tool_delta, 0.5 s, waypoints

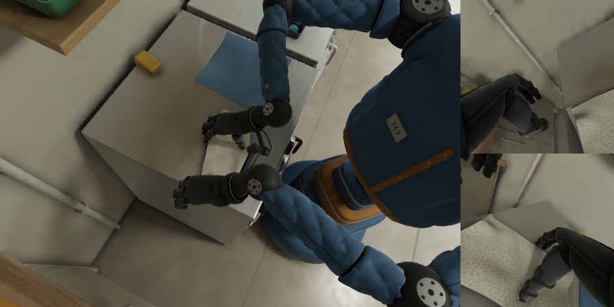R 51 746 358, -3 100 1, -97 -3 23, 95, tips 17 -10 123, 28 99 124, 6 103 125, -17 99 121. L -18 685 179, -13 99 0, 99 13 -2, 43, tips 17 -17 124, 26 -77 125, 6 -77 125, -15 -77 121. Camera 1618, 9 92 39, 100 -9 0

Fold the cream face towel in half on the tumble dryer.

R499500501500500500458t501529503i498485502m500490500r500495500 L500500500500500500501t500500500i500500500m500500500r500501500
